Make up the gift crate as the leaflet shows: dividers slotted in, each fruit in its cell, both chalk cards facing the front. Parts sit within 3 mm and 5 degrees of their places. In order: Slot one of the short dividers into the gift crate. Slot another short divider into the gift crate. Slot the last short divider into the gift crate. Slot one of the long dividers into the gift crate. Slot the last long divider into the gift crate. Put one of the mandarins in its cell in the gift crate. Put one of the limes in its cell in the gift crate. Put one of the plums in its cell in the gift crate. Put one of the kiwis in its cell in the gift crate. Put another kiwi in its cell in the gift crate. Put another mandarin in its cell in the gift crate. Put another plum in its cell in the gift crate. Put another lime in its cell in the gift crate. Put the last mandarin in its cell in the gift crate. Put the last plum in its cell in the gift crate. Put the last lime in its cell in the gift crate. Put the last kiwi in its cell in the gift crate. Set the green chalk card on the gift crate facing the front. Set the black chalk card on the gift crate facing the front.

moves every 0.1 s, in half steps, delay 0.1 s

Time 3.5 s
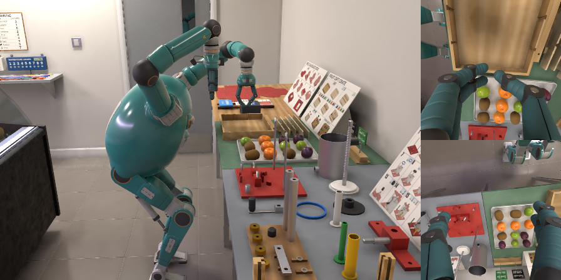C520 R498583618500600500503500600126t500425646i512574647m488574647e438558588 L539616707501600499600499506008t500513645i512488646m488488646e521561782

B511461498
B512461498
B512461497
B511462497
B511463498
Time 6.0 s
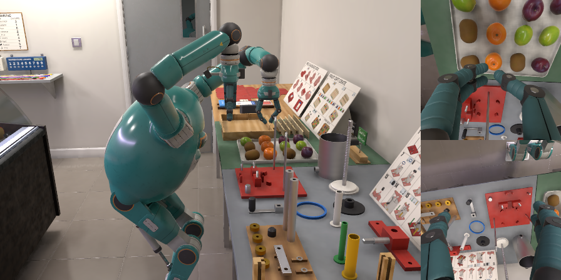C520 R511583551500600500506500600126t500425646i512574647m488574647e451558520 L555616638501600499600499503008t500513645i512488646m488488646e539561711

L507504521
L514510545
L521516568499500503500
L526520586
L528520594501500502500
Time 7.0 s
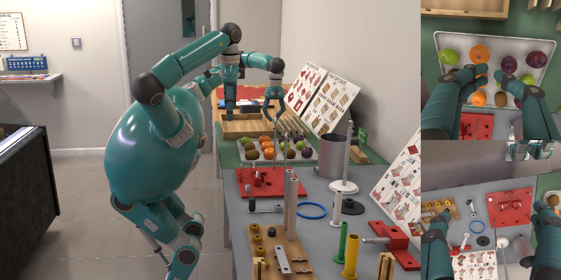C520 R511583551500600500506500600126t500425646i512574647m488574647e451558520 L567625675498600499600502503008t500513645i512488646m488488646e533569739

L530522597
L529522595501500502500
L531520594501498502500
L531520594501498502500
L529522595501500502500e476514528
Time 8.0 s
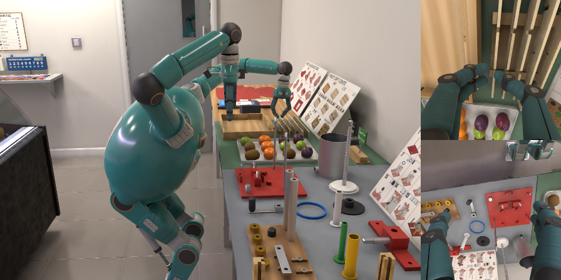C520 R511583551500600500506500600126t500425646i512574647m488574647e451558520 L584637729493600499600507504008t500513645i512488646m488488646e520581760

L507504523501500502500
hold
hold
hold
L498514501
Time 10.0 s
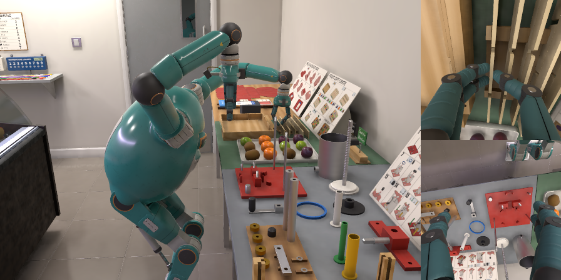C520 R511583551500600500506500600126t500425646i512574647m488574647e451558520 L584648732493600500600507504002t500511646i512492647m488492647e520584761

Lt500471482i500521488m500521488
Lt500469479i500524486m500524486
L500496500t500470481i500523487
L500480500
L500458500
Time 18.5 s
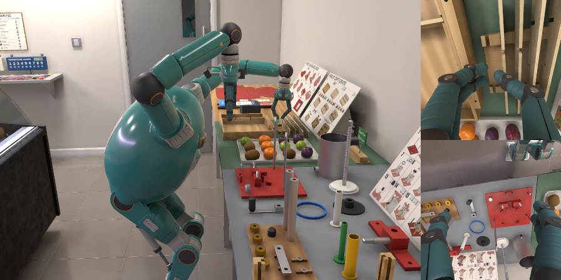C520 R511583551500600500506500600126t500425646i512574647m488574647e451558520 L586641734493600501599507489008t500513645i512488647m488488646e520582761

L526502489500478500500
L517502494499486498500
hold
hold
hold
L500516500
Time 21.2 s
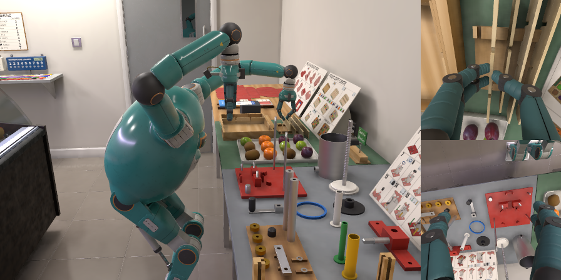C520 R511583551500600500506500600126t500425646i512574647m488574647e451558520 L590640732493600500600507502000t500508644i512493646m488493646e524581757

L462484501503534501500
L457498504501538502500
L456500502501538502500
L455502501500538500500
L455502501500538500500
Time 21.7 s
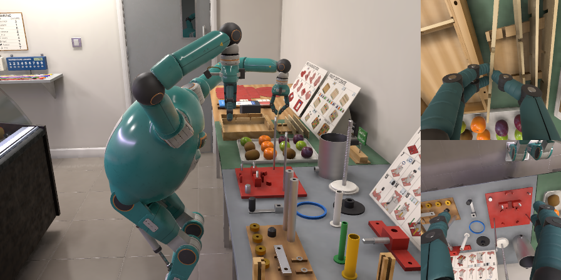C520 R511583551500600500506500600126t500425646i512574647m488574647e451558520 L581634733494600503596507473000t500508644i512493646m488493646e517580762

L456502502502536499500
L457500504502538499500
L456500502500538500500
L456502502501538502500
L456502502501538502500
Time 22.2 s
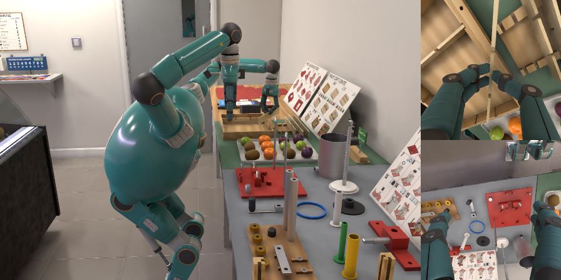C520 R511583551500600500506500600126t500425646i512574647m488574647e451558520 L568634734497600506580506440000t500508644i512493646m488493646e507581768

L456500502500538500500
L456500502500538500500
L456502502500538500500m500524486
L456502502500536500500
L456500502499536498500
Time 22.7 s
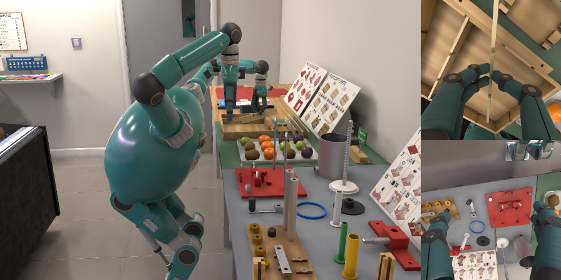C520 R511583551500600500506500600126t500425646i512574647m488574647e451558520 L556635734500600508553507416000t500508644i512493646m488493646e496583773

L456500502499538498500
L456502502500538500500
L456502502500536500500
L461500502500534500500e461520511
L469500500500528500500e469520509
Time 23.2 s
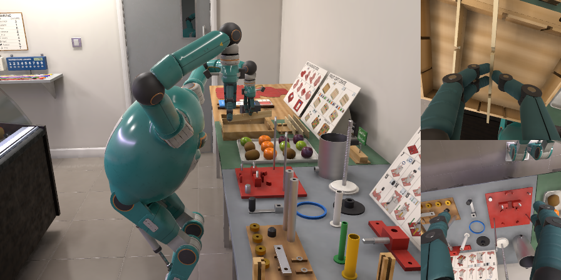C520 R511583551500600500506500600126t500425646i512574647m488574647e451558520 L543635735504600508517507402000t500508644i512493646m488493646e482586777

L478500500500520500500e478510505
hold
L498500501498502501500
L500500500
L500500500500500500500
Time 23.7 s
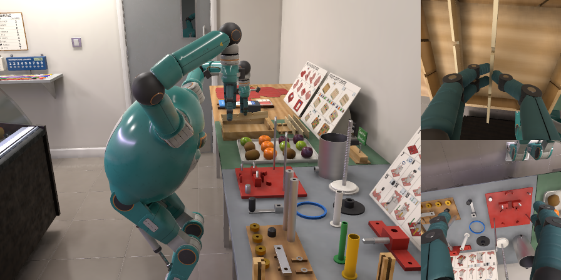C520 R511583551500600500506500600126t500425646i512574647m488574647e451558520 L539635736506600507505507400000t500508644i512493646m488493646e479587778

hold
L500504500503500501500
L498510501504500500500
L498512501
L500512500
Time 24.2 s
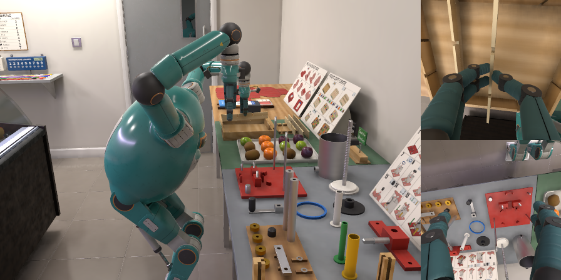C520 R511583551500600500506500600126t500425646i512574647m488574647e451558520 L539636736505599509505509400000t500508644i512493646m488493646e479587778

L498512501
L496510500
L497512499499500503500
L500518500498500505500
L500524500499500507500
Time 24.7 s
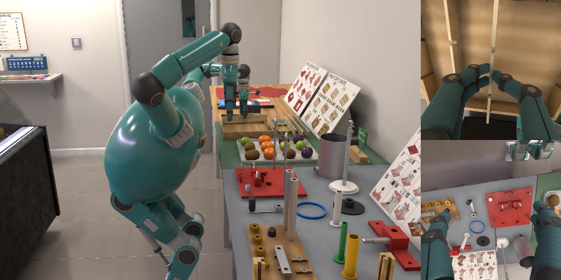C520 R511583551500600500506500600126t500425646i512574647m488574647e451558520 L539639736505599509505509401000t500508644i512493646m488493646e479587778

L500526500501500506500
L500526500
L500524500
L500520500
L500516500
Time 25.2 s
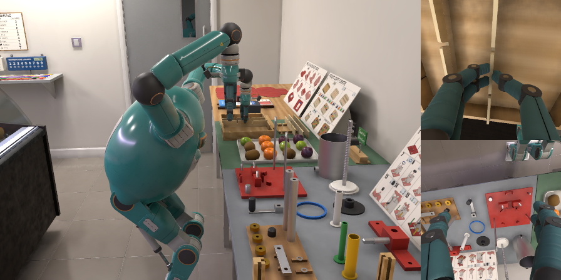C520 R511583551500600500506500600126t500425646i512574647m488574647e451558520 L539646736501600509505509401000t500508644i512493646m488493646e481587777

L500510500
hold
L500504500498500501500
hold
hold
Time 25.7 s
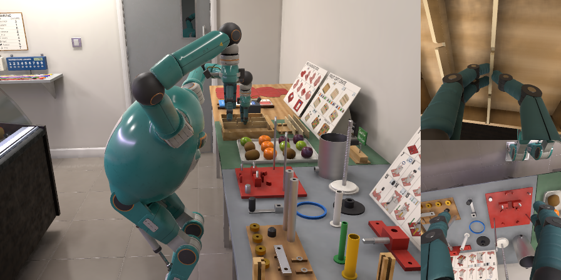C520 R511583550500600500506500600126t500425646i512574647m488574647e451558520 L539648736501600509505509400000t500508644i512493646m488493646e481587778

Lt500478487i500520490m500519490
Lt500492496i500507497m500507497
Lt500501500i500499500m500499500
Lt500502500i500498500m500498500
Lt500502500i500498500m500498500
hold
L500498500i500499500
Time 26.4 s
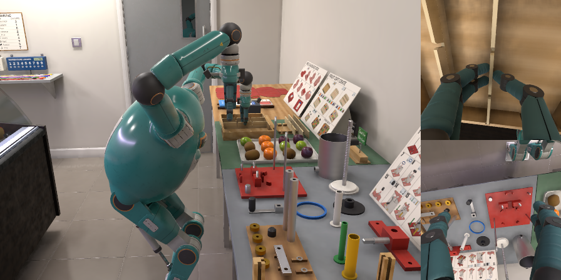C520 R511583551500600500506500600126t500425646i512574647m488574647e451558520 L539648736501600509505508400004t500511644i512490647m488490646e481587777

L500482500
L503466501500498500500
L513462500500490500500
L526468498500480500500i500498500m500498500
L538482499501472502500t500501501
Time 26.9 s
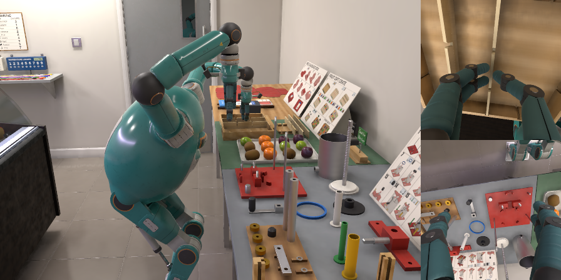C520 R511583551500600500506500600126t500425646i512574647m488574647e451558520 L542641736500600508512508401005t500512644i512489647m488490646e484586777

L545496499501466502500t500502501i500498500
L548502498500464500500
L550500497500462500500
L548500498502462499500m500499500
L548502498502464499500
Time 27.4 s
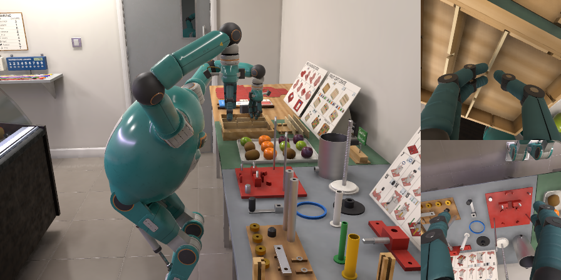C520 R511583551500600500506500600126t500425646i512574647m488574647e451558520 L554640735497600508542508410008t500513645i512488647m488488646e494583774

L548502498499464498500
L548500498499464498500
L548500498500464500500
L548500498500462500500e538488478
L548502498502462499500e536492479
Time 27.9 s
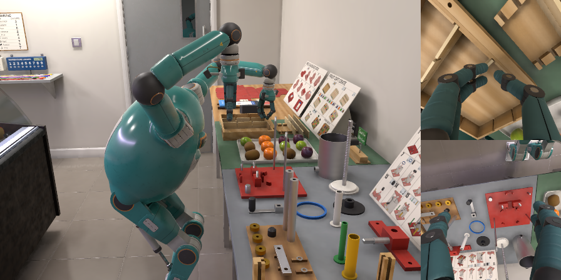C520 R511583551500600500506500600126t500425646i512574647m488574647e451558520 L567640734494600506571508430009t500513645i512488647m488487646e505582769

L548500498501464497500e536496479
L546502499500464500500
L548500498500462500500
L548502498502464499500
L548500498501464497500
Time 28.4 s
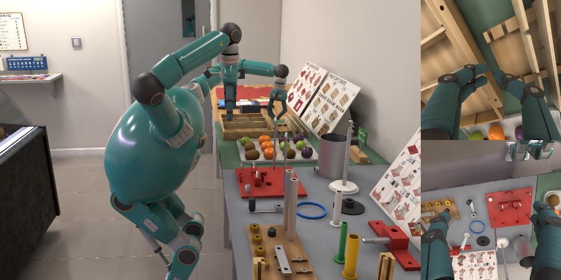C520 R511583551500600500506500600126t500425646i512574647m488574647e451558520 L580641733493600503591508459009t500513645i512488647m488487646e516581763

L549500499499464498500
L549500499499464498500
L546502499502464499500
L544502498502466499500
L535500498502474499500
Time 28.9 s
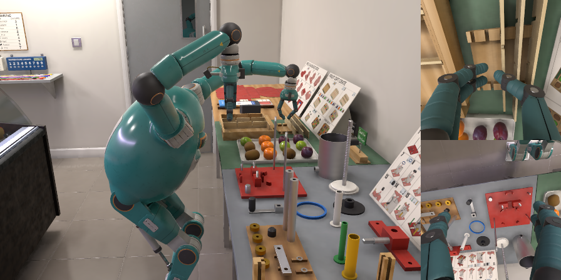C520 R511583551500600500506500600126t500425646i512574647m488574647e451558520 L595641733492600500600508496009t500513645i512488647m488487646e528582753

L524500499499482498500
L511500499499490498500
hold
hold
hold
L501518502
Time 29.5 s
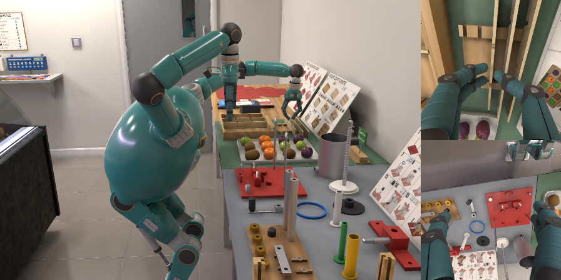C520 R511583551500600500506500600126t500425646i512574647m488574647e451558520 L598641732493600499600507504009t500513645i512488647m488487646e530582751

L501534502500502500500
L500536500
L499526498
L500516500
hold
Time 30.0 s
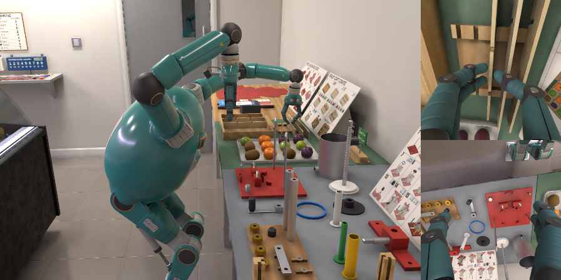C520 R511583551500600500506500600126t500425646i512574647m488574647e451558520 L598648732493600500600507504009t500513645i512488647m488487646e530585752

L500500500
hold
Lt500496500i500504500m500503500
Li500505500m500504500
Lt500495500i500505500
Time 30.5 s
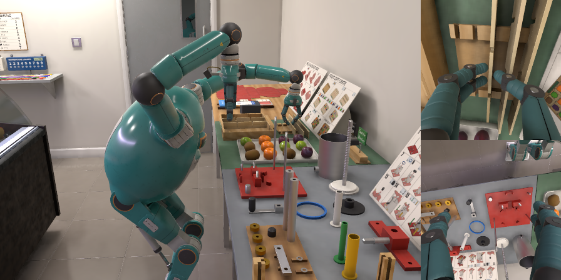C520 R511583551500600500506500600126t500425646i512574647m488574647e451558520 L598648732493600500600507504008t500513645i512488647m488488646e530585752

Lt500495500i500506500m500504500
Lt500501500i500500499m500504500
Lt500493497i500506497m500504498
Lt500481489i500516492m500514493
Lt500469480i500524487m500521488
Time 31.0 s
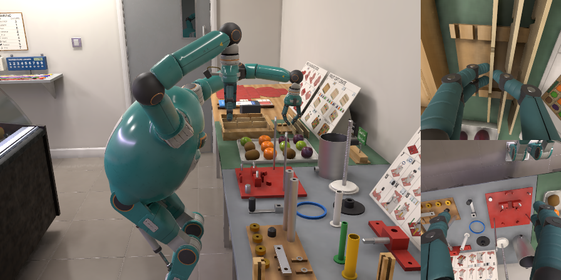C520 R511583551500600500506500600126t500425646i512574647m488574647e451558520 L598648732493600500600507504001t500510646i512492647m488492646e530585752

L500496500t500468479i500526486m500524487
L500478500t500470479m500523487e500486496
L500456500t500470480
L494438496500506500500
L486434494500512500500
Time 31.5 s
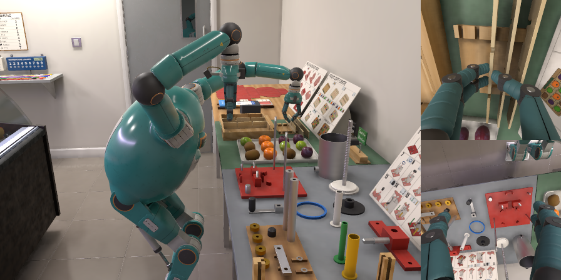C520 R511583551500600500506500600126t500425646i512574647m488574647e451558520 L598643732493600500600507504000t500508644i512492646m488492646e530583751

L470456491502522499500
L457486486503534501500
L452500486501538502500
L452500484500538500500
L452500484500538500500
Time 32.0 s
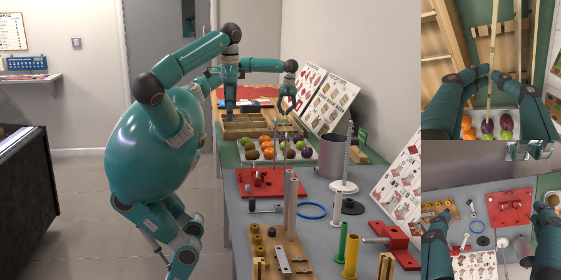C520 R511583551500600500506500600126t500425646i512574647m488574647e451558520 L589634730493600503598507479000t500508644i512492646m488492646e524579756

L450500485501538502500
L450502485501538502500
L452502486500538500500
L452500486500536500500
L452500484500536500500e470492516
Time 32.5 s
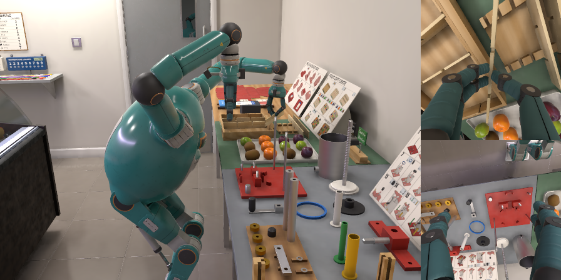C520 R511583551500600500506500600126t500425646i512574647m488574647e451558520 L575634726496600506584507446000t500508644i512492646m488492646e515579763

L452502484500538500500e470494516
L452502484500538500500
L451502487500538500500
L451500487500536500500
L450500485500536500500
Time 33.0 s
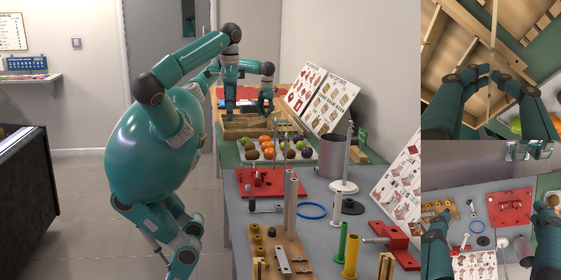C520 R511583551500600500506500600126t500425646i512574647m488574647e451558520 L562635722499600508559507420000t500508644i512492646m488492646e507579767

L452500484500538500500
L452502486500538500500
L451502487500538500500
L452502486500536500500
L455500487500534500500
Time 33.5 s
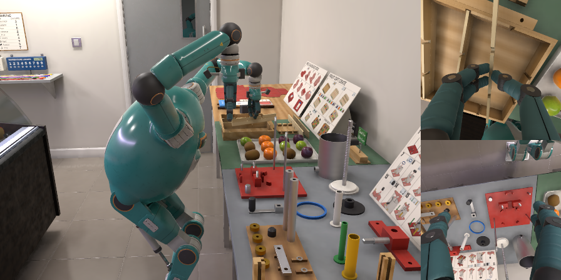C520 R511583551500600500506500600126t500425646i512574647m488574647e451558520 L548635718503600508527507404000t500508644i512492646m488492646e500581771

L465500489500528500500
L476500492500518500500
L487500497500510500500
Lt500471481m500524486
L500500500498500501500
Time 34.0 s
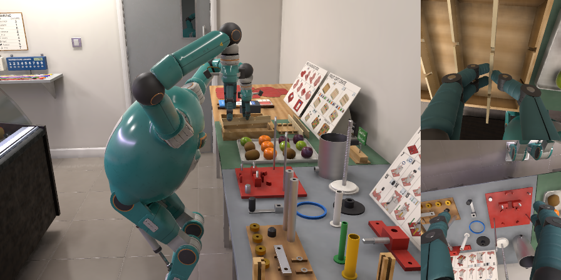C520 R511583551500600500506500600126t500425646i512574647m488574647e451558520 L540635716506600508505508400000t500508644i512492646m488492646e495582773

hold
hold
L500504500502498499500
L499508498504498498500
L499512498
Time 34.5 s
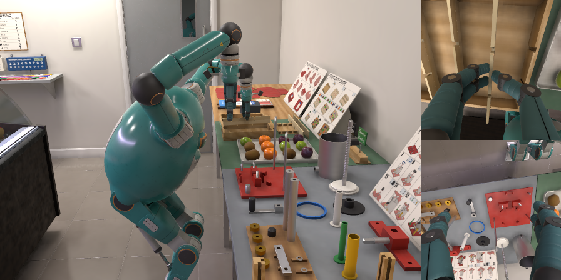C520 R511583551500600500506500600126t500425646i512574647m488574647e451558520 L540636716506600508505507400000t500508644i512492646m488492646e495582773

L500512500
L498510501
L496510500
L497512499499500503500
L500518500499500507500
